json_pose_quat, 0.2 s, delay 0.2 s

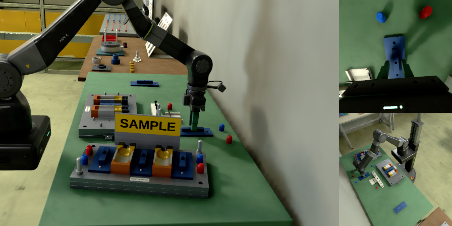R 683 29 894, -1 0 -100, 0 -100 0, 34. Base. Camera 423 -1146 1412, 13 92 -37, 99 -12 6
{"arm": {"position": [0.683, 0.029, 0.894], "rotation": [0.000, 1.000, 0.001, -0.003], "gripper": 0.034}, "base": [0.000, 0.000, 0.000]}

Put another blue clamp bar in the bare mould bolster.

{"arm": {"position": [0.682, 0.027, 0.882], "rotation": [-0.001, 1.000, 0.001, 0.003]}}
